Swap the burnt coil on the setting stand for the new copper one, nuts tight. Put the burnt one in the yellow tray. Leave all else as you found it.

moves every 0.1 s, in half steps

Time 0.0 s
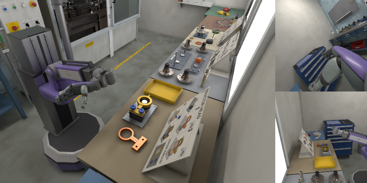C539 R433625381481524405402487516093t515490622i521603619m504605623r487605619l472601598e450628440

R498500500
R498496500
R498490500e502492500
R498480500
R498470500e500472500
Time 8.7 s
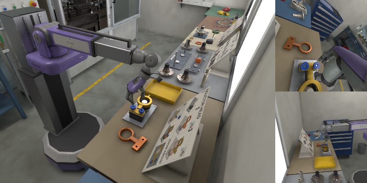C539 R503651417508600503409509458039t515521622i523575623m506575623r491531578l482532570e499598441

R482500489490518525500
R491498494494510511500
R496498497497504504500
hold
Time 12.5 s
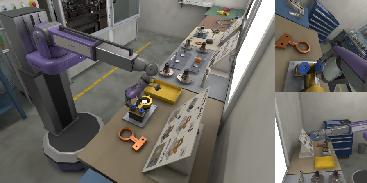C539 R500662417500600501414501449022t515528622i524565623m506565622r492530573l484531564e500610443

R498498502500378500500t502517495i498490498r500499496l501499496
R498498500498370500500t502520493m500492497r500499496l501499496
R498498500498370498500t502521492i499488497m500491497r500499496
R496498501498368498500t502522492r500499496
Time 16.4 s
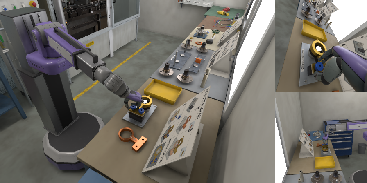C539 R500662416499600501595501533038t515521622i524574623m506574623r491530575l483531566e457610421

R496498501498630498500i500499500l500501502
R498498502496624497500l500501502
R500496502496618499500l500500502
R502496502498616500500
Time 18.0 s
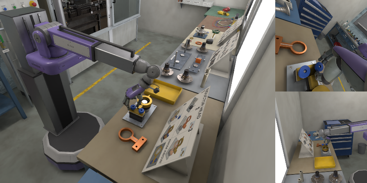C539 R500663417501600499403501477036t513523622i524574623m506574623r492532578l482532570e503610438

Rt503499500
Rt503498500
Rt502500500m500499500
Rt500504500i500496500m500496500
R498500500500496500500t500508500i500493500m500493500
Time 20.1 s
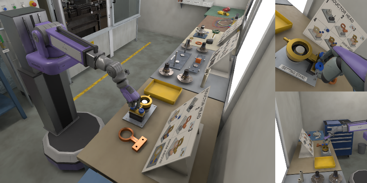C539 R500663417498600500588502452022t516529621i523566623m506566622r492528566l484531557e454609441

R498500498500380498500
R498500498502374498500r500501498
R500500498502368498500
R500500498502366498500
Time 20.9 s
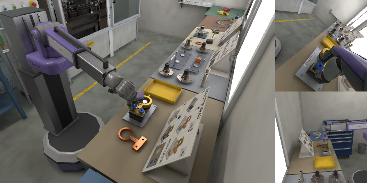C539 R500662416500600499533501594022t516529621i523566623m506566622r492529564l483531557e475610406

R500498500502386500500
R500498500502432502500
R498498502502474502500
R498498502
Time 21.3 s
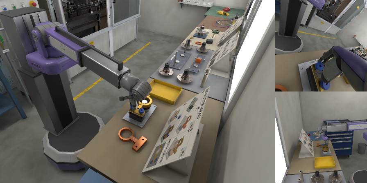C539 R500662416500600500481500598022t515529621i523566623m506566622r492529564l483531557e489610406

Rt499513496i500494499
Rt499512496m500494498
R498500502500502500500t500505498i500498499m500498499
R498500502500504500500t501500500i499500500m500501500r500500501
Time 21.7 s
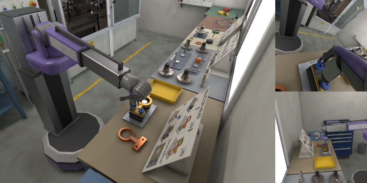C539 R500662416500600500482500598022t515528621i524566623m506566622r492529564l483531557e489610406

R498498502500506500500i499501500r500499500
R498498500500506500500t500499500i500501500m500501500r500500499
R498498500500520500500i500502500m500501500r500500499
R498500500500540500500t500498500i500503500m500502500
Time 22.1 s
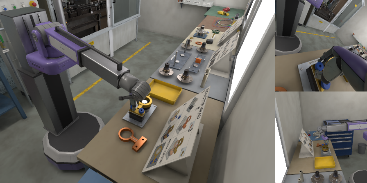C539 R500662416500600500488500599026t515526622i523568623m506568622r493529565l483531557e488610405

R498500502500574500500t500495500i500505500m500505500r500500503l500500502
R496498499498604500500r499499505l500499505
R496498499498626498500m500504500r499501509l500500509
R496498499500630498500l500500505
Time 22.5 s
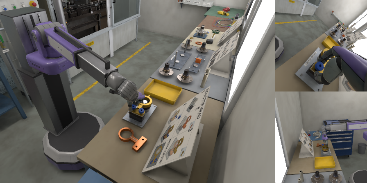C539 R500663416499600500549501587035t515522622i523573623m506573622r492528570l483530562e472610408

R498498502500634498500l500500503
R500498498498632498500r500501503l500500502
R498498500498630498500r500502504l499502506
R496498499496630499500
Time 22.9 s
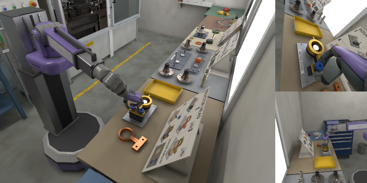C539 R500663416498600501599501515036t515522622i523573623m506573622r492530576l482531567e455610425

R498498502496626499500
R500498502496620497500i500501500
R500498502496614497500
R502498500496612499500
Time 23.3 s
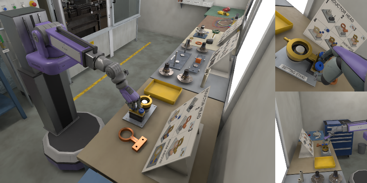C539 R499663417500600502578502438037t515521622i523574623m506573622r492532578l482533570e455609444

R502498500496616501500
R500496498496622501500
R500496498498628502500
R500496498497632504500
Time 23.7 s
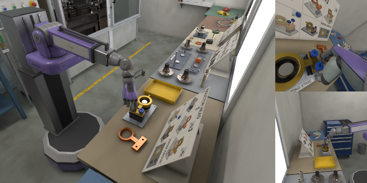C539 R500663417501600502508502400037t515521622i523574623m506574622r492532578l482533570e471610454

R500498498497632504500
R498498500497630504500
R498498500499632504500
R498498500501632504500
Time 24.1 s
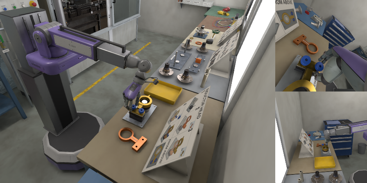C539 R500663417502600500428501431037t515521622i523574623m506574622r492532578l482533570e493610449

R500498498501618504500
R499498496502574502500
R498498498t502499501
hold
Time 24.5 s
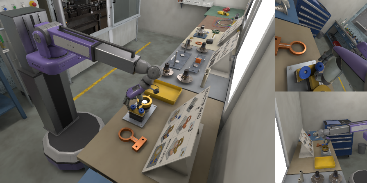C539 R500663417501600500402501479037t514522622i523574623m506574622r492532578l482533570e503610437

R498498500502500502500
hold
Rt501501500
R498500500500498500500t500504500i500497500m500497500
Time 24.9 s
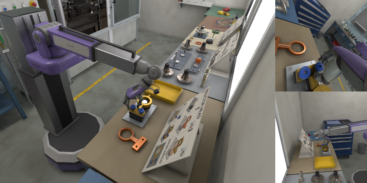C539 R500662417500600500402500479037t515522622i523574623m506574622r492532578l482533570e504610437

R498500500500496500500t500508500i500494500m500494500
R498500500500494500500t500511500i500491500m500491500
R498500500500494500500t500510500i500490500m500490501
R496500499500482500500t501503499i500501500m500501500r500499499l501500500
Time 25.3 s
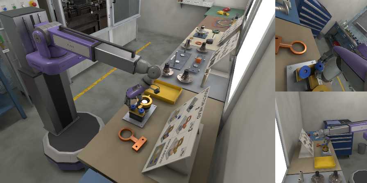C539 R500662417500600500403500476023t515528623i524566623m506566623r492532578l482533570e503610438

R496502499500462500500t501509496i500500499m500500498r500499496l501499498
R498502500500430500500t501516493i499496498m500496496l501499496
R498500500500398500500i499494498m500494497r500499496l502499496
R496498499500376500500t500516495i499491498m500492498r500499496l502500496
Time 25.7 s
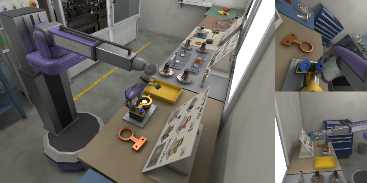C539 R500663417500600501422501437022t516530621i523567623m506567622r492531575l483531566e497610447

R496498499498368500500r500499496l501500496
R496496499498366498500r500499496l501499496
R496498499498368498500r500499496l501499496
R496498499498368498500r500499496l500500496
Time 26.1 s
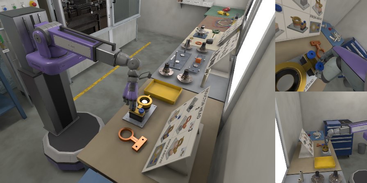C539 R500663417499600501499501400021t516529621i524566622m506566622r492529570l484531561e474610454

R496498499498372498500r500499496l500500497
R496498499500376498500r500499496
R496498497501380496500
R496498497501384496500t499516495r500500497l500500499
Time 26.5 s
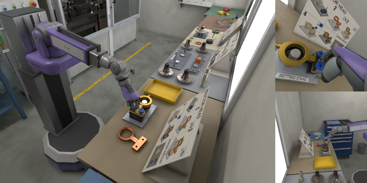C539 R500663417498600501567502426021t516530621i524566623m506566622r492528566l483531558e457609446

R496498497501384496500
R498498498500380498500
R498498498502374498500
R500498498502368498500
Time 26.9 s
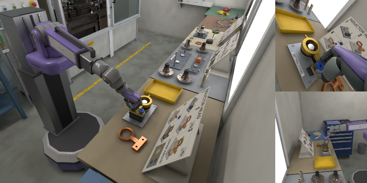C539 R500663417498600499600502508021t515530622i524567623m506566622r492528565l483531557e455609428

R500498498505368497500r499501498
R500498498504368499500
R500500498504368499500
R500500500502368500500
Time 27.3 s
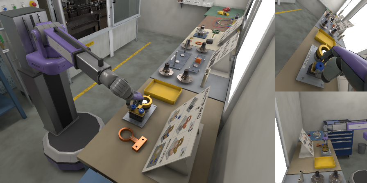C539 R500662417500600499557501582021t515530622i524566623m506566622r492529564l483531556e469610409

R500498500502368500500
R500498500502380502500
R500498500504424503500
R500498500502466502500
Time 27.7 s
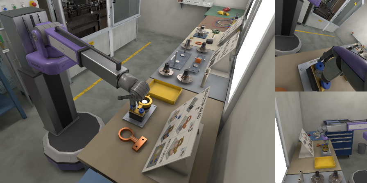C539 R500662416500600500484500599021t515530622i524567623m506566622r492529564l483531556e488610405

hold
hold
hold
hold
R498498502500502500500t499511497i499494499m500494498r500500499
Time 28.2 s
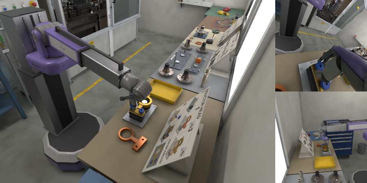C539 R500662416499600500481500598021t515530622i524567623m506566622r492529564l483531556e490610406

R498498502500504500500t500503499i500498499m500498499
R498498502500506500500t500499500i500501500m500501500r499500500
R500500500500510500500r499500500
R498500500500524500500i500501500m500501500r500500499
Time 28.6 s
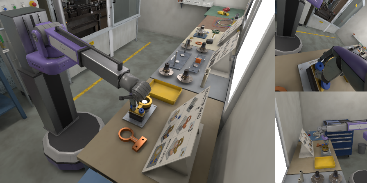C539 R500662416499600500487500599025t515528622i524568623m506567622r491529565l483531556e489610406

R498498500500546500500t500499500i500501500m500501500r500500499
R498498502500580498500t500497500i500503500m500504500
R496498501500610498500t500493500i500505500m500505500r500500503l500501504
R496498501500628498500t501494500r500501506l500500506
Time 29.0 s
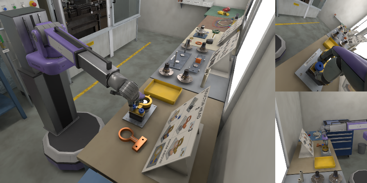C539 R500663417499600500543500590034t515523622i524572623m506572622r492529567l482531558e476610406

R496498499500632500500t500497500l500501510
R498498500498632498500m501501500l500500505
R498498500498632498500r500501503l500500505
R496498501498632498500r500501503l500500505
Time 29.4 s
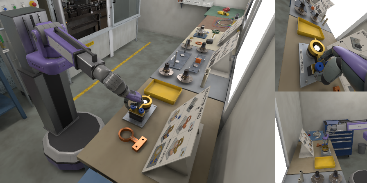C539 R500663416499600501597501522037t515521622i524573623m507573622r492530573l482531566e458610421

R496498501498630500500r500501503
R498498502496626499500r499501503l501501502
R500496502496618499500r499501503l501501502
R500496500496614499500
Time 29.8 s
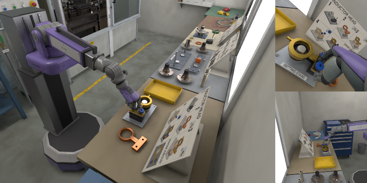C539 R500663417499600502582502442037t515521622i524573623m507573622r491531577l482531569e454609441

R500498500496614499500l500501502
R500498500496618501500
R500498500496622501500
R500496498495628503500
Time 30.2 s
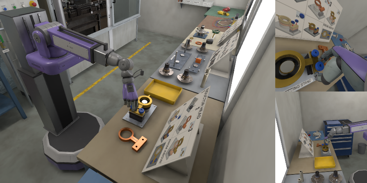C539 R500663417501600502515502401037t515521622i524573623m507573622r491532578l481532570e467609453

R498496498497632504500
R498496498497634504500
R500498498497630504500
R500498498499632504500
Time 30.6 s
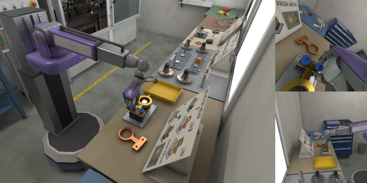C539 R500662417501600500432501426037t515521622i524573623m507573622r491532578l481532570e489610451

R498498500502634502500
R498498500501610504500
R498498498501562504500
R498498500502522502500
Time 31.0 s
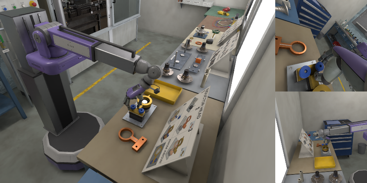C539 R500662417500600500402500479036t514521622i524573623m507573622r491532578l481532570e504610438

R496498499t501500500
hold
Rt501501500
R498498500500498500500t500505500i500497500m500496500
R498498500500496500500t500508500i500493500m500493500
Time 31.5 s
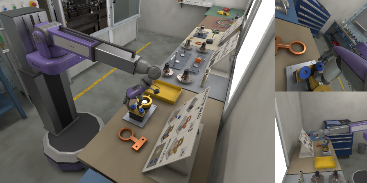C539 R500662417500600500402500479034t515523622i524573623m507572622r491532578l481532570e504610437

R498498500500494500500t500510500i500491500m500490500
R498498500500492500500t500509500i500491500m500494501
R498498500500476500500t500502499i499500500m499500500
R498498500502456500500t501508496i499500499m499497497r500499497l501500498
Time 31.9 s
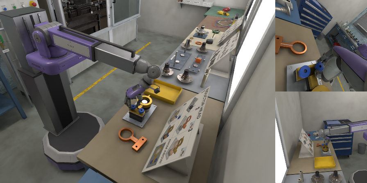C539 R500662416500600500404500471023t515528623i524566623m506567624r491532578l481532570e503610439

R498500500500422500500t501515494i498496498m499493496r500499496l502499496
R496498499500392498500i499495498r500499496
R496496501500374498500t500515495i499494499m500492498r500499496l502500496
R494496501500370500500t499514495i500495499r500499496l502500496
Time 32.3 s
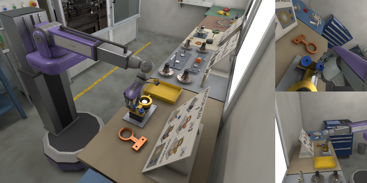C539 R500663417500600502442501419021t517530621i523566622m505566622r491531574l483531566e490610450

R496496499498370500500r500499496l501500496
R496496499498368498500t498515495r500499496l501500496
R494496499501370496500r500499496l501500496
R494496499501372496500t497515495r500499496l501500497
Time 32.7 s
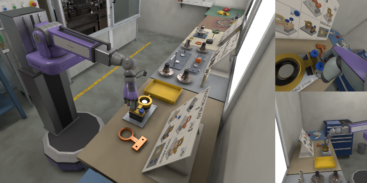C539 R500662417498600502526502403021t517530621i524565622m506566622r491529570l483531560e468609453

R496496499501378496500r500499496l500500497
R496496497501382496500r500500496
R496498497501384496500
R497498495501384496500t497514495m501492497r500500497
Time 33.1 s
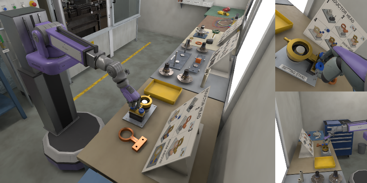C539 R500662417498600500588502453021t516530621i524566622m506567623r492529566l483531557e454609441

R497498495503382496500
R499496496503374496500
R499496496505370497500
R501498496504370499500
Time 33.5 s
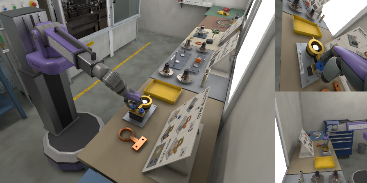C539 R500662417499600499597501524021t516530621i524565622m507567623r492529565l483531557e457609421

R500498498504368501500
R500496498504368501500
R500496498504368501500
R500496498504368501500
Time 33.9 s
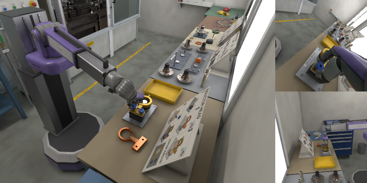C539 R499662416500600499533501594021t515530621i524565622m507567623r492529565l483531557e475610406

R502496500502386500500
R502496500502432502500
hold
hold
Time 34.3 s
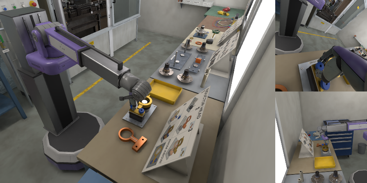C539 R500662416500600500481500598021t515530621i524566622m507567623r492529565l483531557e489610406

Rt498513495m499490496r500500498
Rt498511496i499496499m499492497
R500496502500502500500t499505499i500498500m500497499r500500499
R500496502500504500500t501500500i500501500m501500500r500500501
R500498502500506500500t500499500m501501500
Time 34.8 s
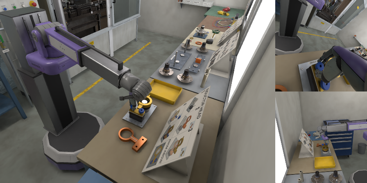C539 R500662416500600500482500598023t515529622i524566623m507568623r492528565l483531557e489610406

R500498502500508500500i500501500m500501500
R500498500500520500500t499500500i500501500m500501500r500500499
R498498500500540500500t499499500i500503500m500502500r500500499
R498498500500574500500t499496500i500505500m500504500
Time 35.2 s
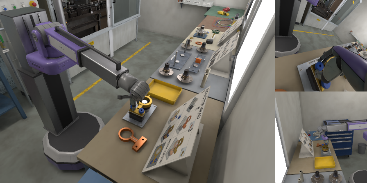C539 R500662416499600500496500600026t515527622i524569623m507570623r492528565l483531557e486610405

R496498501500606500500i500504500
R496498501500624498500t500496500r500500503l500500502
R496496501500630498500m499501500r500501506l500500505
R498496500498632498500l500501510
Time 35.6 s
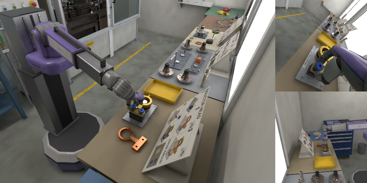C539 R500662417499600501567501574034t515523622i524572623m507573623r492529568l483531559e467610411

R496498499498632500500t500499500r499502508l499502508
R496498501498632500500i499501500r499502506l499501505
R496498501498632498500r500501503
R498498502496628497500r500501502l500500504
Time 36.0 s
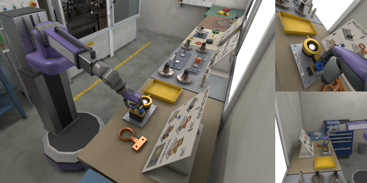C539 R500662416498600502600502505035t515522622i524573623m506573623r491531576l482532567e454609430

R498498502496620499500
R500496502496614499500
R502496502496614499500
R500498500496616501500
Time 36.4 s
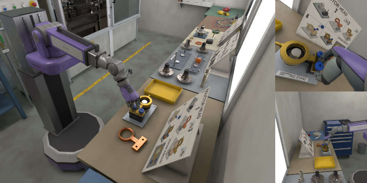C539 R500662417500600503565502424036t515522622i523573623m506573623r491531578l482532570e458609448

R500498498495622503500
R500498498495628503500
R500496498495632503500
R498498498497632504500
